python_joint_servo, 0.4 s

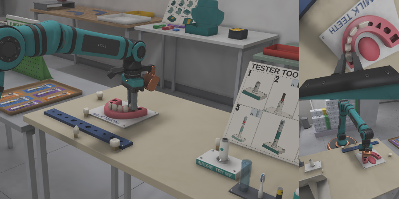R joints -17 21 84 -1 75 24, 822 234 855, 0 -1 -100, 11 99 -1, 21. Camera 93 -993 1404, 52 78 -34, 84 -54 2
arm.servo_j([-0.301, 0.359, 1.472, -0.010, 1.307, 0.412])
arm.gripper.move(0.021)

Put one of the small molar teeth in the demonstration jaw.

arm.servo_j([-0.300, 0.361, 1.482, -0.009, 1.295, 0.412])
arm.gripper.move(0.017)
